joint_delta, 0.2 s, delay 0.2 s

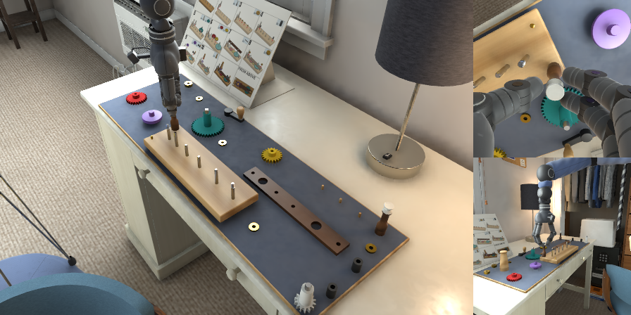R joints 105 29 -117 118 -67 2 105, 640 -92 121, 0 0 -100, 31 95 0, 19, tips 0 -21 177, 15 20 178, -15 20 178. Torso joints 705. Base. Camera 402 -949 701, 33 67 -66, 89 -45 -1

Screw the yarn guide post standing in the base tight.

R517492476498522509114501t500499500i500500500m500501499 B500500500
